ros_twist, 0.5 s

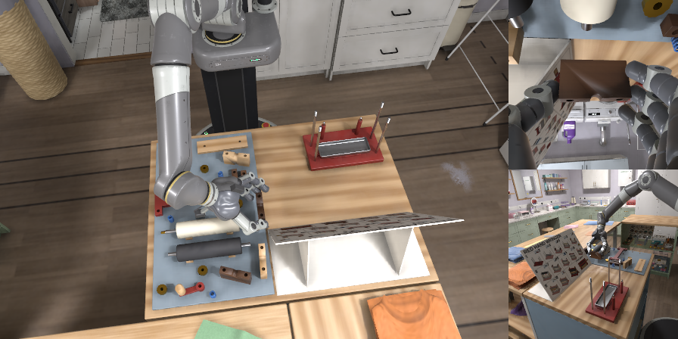R 666 30 100, -9 66 -74, -100 -5 7, 80, tips 0 -51 176, 30 45 178, 0 53 179, -30 46 178. Base. Camera 1158 -5 1055, -54 4 -84, 13 99 -4

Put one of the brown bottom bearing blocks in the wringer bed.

twist: {linear: {x: -0.138, y: 0.129, z: 0.150}, angular: {x: 0.00, y: 0.00, z: 0.00}}
gripper: {position: 0.065}
thumb: {thumb_x: 0.000, thumb_y: 0.000, thumb_z: 0.000}
index: {index_x: 0.000, index_y: 0.000, index_z: 0.000}
middle: {middle_x: 0.000, middle_y: 0.000, middle_z: 0.000}
ring: {ring_x: 0.000, ring_y: 0.000, ring_z: 0.000}
cmd_vel: {linear: {x: 0.000, y: 0.000}, angular: {z: 0.000}}
